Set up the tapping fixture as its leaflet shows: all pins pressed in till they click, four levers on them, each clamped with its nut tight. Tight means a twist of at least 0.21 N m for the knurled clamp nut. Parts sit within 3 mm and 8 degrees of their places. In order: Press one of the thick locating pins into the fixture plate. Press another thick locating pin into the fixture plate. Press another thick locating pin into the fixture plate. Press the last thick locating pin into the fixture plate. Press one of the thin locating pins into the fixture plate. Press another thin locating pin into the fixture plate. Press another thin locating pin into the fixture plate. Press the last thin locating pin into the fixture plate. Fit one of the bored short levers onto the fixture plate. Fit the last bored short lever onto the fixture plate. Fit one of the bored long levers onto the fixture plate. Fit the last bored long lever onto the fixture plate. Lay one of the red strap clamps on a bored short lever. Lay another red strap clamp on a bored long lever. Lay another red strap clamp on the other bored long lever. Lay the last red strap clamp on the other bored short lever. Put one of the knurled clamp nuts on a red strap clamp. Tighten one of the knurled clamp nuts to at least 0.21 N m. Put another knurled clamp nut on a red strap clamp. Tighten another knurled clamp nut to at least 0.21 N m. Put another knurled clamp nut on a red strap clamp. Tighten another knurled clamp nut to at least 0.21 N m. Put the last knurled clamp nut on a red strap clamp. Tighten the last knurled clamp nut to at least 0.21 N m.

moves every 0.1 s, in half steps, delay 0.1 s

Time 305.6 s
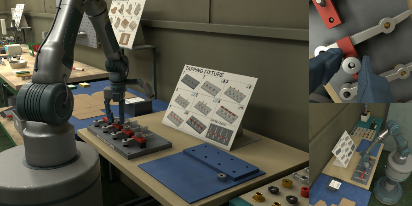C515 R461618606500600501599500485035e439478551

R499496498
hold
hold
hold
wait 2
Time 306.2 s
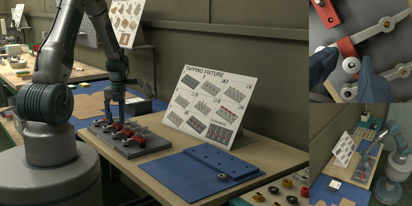C515 R461618607500600500599500485035e439478551

R502494504500450500500
R504492512500402500500
R500494513500380500500
R495498512500380500500
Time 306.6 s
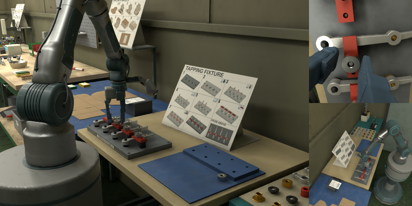C515 R461617608500600500596501530035e439478552

R489498510502380499500
R486498507503382501500
R484496504501382502500
R485498501501380502500
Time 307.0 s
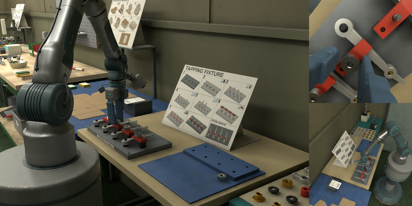C515 R459617611500600500539500592035e438479553

R484498499501380502500
R484498495501380502500
R484496490500382500500
R486496487500382500500
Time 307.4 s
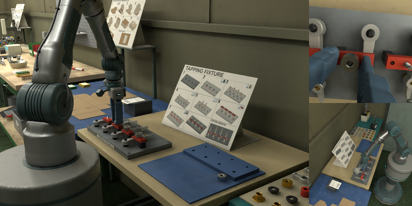C515 R455617611500600499454501589035e436479554

R490496485501380502500
R492498484501380502500
R494498480501382502500
R499498480498382501500
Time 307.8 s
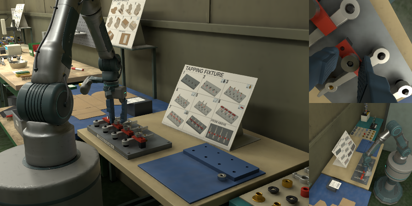C515 R453617608501600500402501521035e435477552

R503498480498380501500
R506498481500380500500
R510496484500380500500
R511496486500380500500
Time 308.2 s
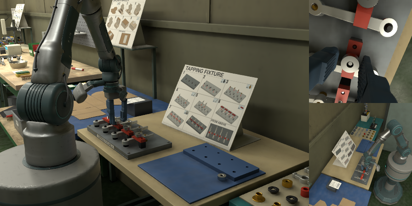C515 R454617605500600501421501439035e435476550

R512498489498380501500
R514498493500382500500
R517500498499382498500
R514502502499388498465
